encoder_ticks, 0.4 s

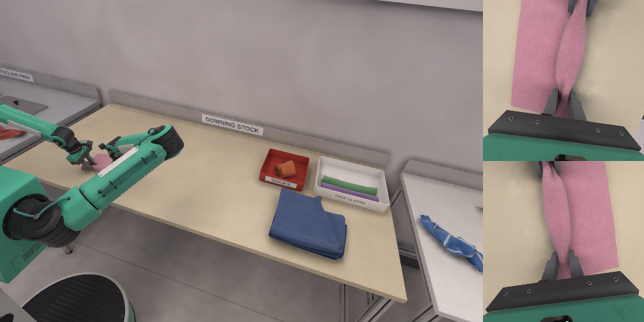R joints 111 29 -124 112 -88 45 -17, 553 -58 19, 17 27 -95, 98 9 20, 21. L joints 109 37 -121 118 -97 50 -4, 539 106 19, 22 -23 -95, -97 -9 -21, 22. Torso joints 529. Base. Camera -225 -852 901, 76 18 -62, 28 -96 7
3309,2377,641,3320,1042,2555,1859,21,3286,2469,671,3387,944,2620,2000,22,529,0,0,2048

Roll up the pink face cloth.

3311,2378,643,3320,1047,2558,1856,10,3287,2470,671,3389,944,2621,2000,10,529,0,0,2048
